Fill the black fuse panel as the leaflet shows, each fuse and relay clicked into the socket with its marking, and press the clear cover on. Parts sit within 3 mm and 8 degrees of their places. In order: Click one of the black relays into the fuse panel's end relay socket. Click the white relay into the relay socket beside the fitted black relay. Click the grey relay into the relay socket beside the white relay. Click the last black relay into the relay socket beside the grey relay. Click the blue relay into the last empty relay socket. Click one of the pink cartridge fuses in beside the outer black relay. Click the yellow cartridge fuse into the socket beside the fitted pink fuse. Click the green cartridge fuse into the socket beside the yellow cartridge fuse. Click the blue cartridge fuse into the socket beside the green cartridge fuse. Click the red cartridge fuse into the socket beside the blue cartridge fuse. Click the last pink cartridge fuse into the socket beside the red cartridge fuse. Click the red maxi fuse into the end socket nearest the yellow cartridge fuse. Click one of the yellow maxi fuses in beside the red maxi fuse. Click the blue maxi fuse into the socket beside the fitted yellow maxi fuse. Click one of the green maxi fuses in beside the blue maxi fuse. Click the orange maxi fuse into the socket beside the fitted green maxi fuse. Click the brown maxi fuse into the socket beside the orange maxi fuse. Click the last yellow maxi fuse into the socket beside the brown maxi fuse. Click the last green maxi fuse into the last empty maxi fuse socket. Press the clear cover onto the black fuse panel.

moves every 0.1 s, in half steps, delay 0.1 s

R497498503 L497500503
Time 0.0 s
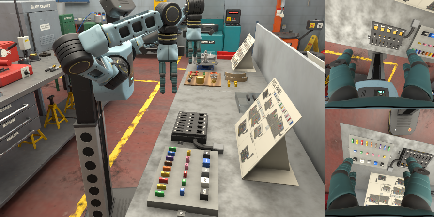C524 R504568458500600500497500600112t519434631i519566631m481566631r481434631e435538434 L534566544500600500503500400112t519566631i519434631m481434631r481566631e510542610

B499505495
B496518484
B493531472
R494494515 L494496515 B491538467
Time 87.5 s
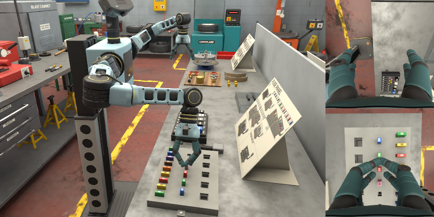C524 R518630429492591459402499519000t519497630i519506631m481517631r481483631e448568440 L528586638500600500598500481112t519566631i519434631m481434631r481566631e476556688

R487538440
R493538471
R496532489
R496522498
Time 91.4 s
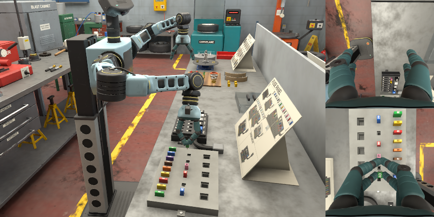C524 R522623457492590457402500518000t519497630i519506632m481511631r481490631e461564443 L528586638500600500598501481112t519566631i519434631m481434631r481566631e476556688

R521500638
R519500637
R519500637
R519500637
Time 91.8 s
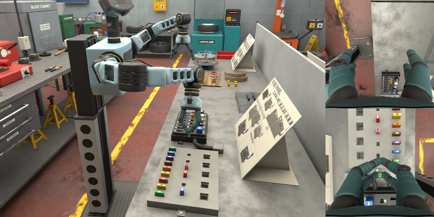C524 R526623480492590457402500518000t519497630i519506632m481511631r481490631e477559451 L528586638500600500598500481112t519566631i519434631m481434631r481566631e476556688

R519500637
R519502637e584492593
R519502637
R519504637
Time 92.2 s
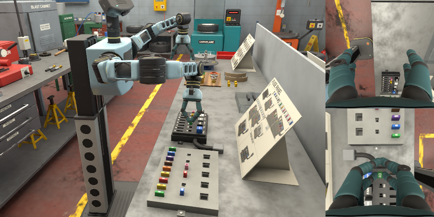C524 R530623503492590457402500519000t519497630i519506632m481511631r481490631e492558465 L528586638500600500598500481112t519566631i519434631m481434631r481566631e476556688

R518510630
R515520613
R510530587
R506536553
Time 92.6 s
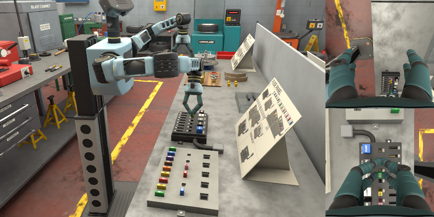C524 R533624525491590457402499519000t519497630i519506632m481511631r481490631e503559482 L528586638500600500598500481112t519566631i519434631m481434631r481566631e476556688

R500538524
R499530506
R497522501
R498512499
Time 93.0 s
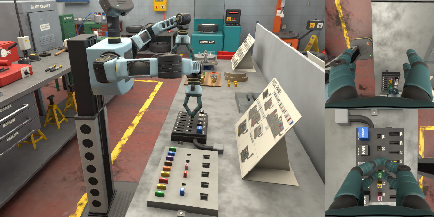C524 R534630532491590458402499519000t519497630i519506632m481511631r481490631e505562488 L528586638500600500598500481112t519566631i519434631m481434631r481566631e476556688

hold
R498504499
hold
hold
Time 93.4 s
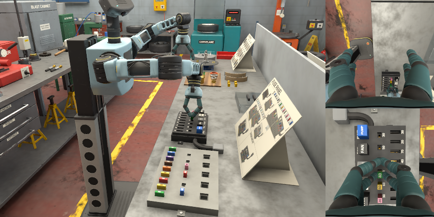C524 R534632532492590458402499519000t519497630i519506632m481511631r481490631e506563489 L528586638500600500598500481112t519566631i519434631m481434631r481566631e476556688

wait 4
R497500497
hold
hold
R497498497
hold
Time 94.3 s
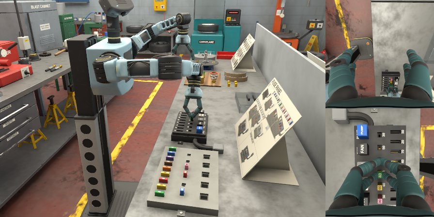C524 R534632532492590458402499519000t519497630i519506632m481511631r481490631e505563488 L528586638500600500598500481112t519566631i519434631m481434631r481566631e476556688

hold
R499500497
R499502497
R499506497
R498508499
R498512499
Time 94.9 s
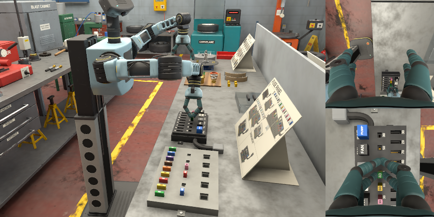C524 R534633532492590458402499519000t519497630i519506632m481511631r481490631e505563488 L528586638500600500598500481112t519566631i519434631m481434631r481566631e476556688

R498516499
R498518499
R497520497
R497518497
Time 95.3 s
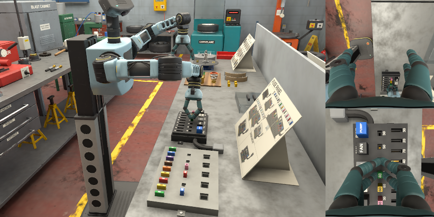C524 R534635532492590458402500519000t519497630i519506632m481511630r481490630e506564489 L528586638500600500598500481112t519566631i519434631m481434631r481566631e476556688

hold
R497504497
R497498497
hold
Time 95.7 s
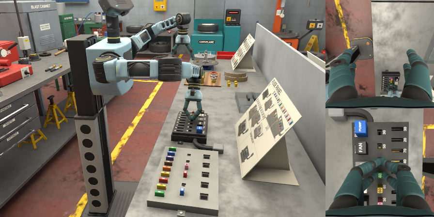C524 R534636532492591458402500519000t519497630i519506632m481511630r481490630e506565489 L528586638500600500598500481112t519566631i519434631m481434631r481566631e476556688

R499498497
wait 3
Rt500525484m500476486r500523486
Rm500508499r500492499
Rm500507498r500493498
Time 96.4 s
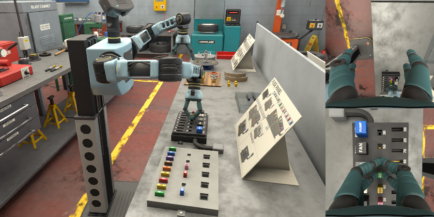C524 R534636532492590458402499519000t519497630i519506632m481511630r481490631e506565489 L528586638500600500598500481112t519566631i519434631m481434631r481566631e476556688

Rm500507498r500493498
Rt500525484m500506500r500494500
Rm500501502r500498502
Rm500499502r500501502
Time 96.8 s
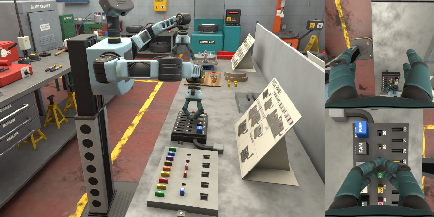C524 R534635532492590458402499519000t519497630i519506632m481519629r481482629e506565489 L528586638500600500598500481112t519566631i519434631m481434631r481566631e476556688

Rm500497502
hold
hold
hold
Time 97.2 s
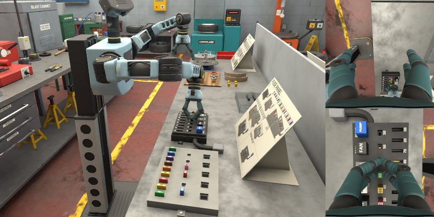C524 R534635532492590458402499519000t519497630i519506632m481517631r481483631e506565489 L528586638500600500598500481112t519566631i519434631m481434631r481566631e476556688

R496484498
R496468494
R494456478
R489452454
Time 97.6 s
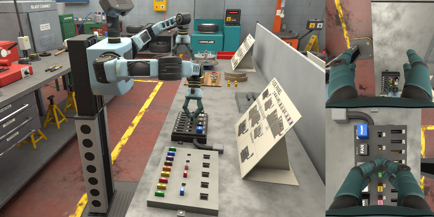C524 R534631531492590458402500518000t519497630i519506632m481517631r481483631e505562487 L528586638500600500598500481112t519566631i519434631m481434631r481566631e476556688

R484464421
R479480391
R476494374
R474500367
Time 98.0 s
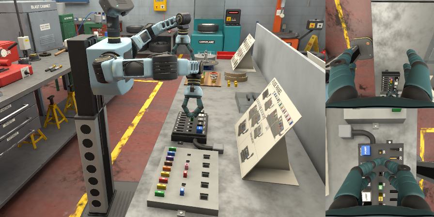C524 R532627518492591458402500518000t519497630i519506632m481517631r481483631e501560478 L528586638500600500598500481112t519566631i519434631m481434631r481566631e476556688

R474502367e428498408
R474502367e422498414
R474502369e417500421
R474504367
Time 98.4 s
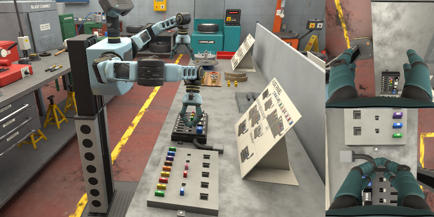C524 R528627495492591459402500518000t519497630i519506632m481517631r481483631e489559461 L528586638500600500598500481112t519566631i519434631m481434631r481566631e476556688

R474504367
R474504367
R474504367
R474504367
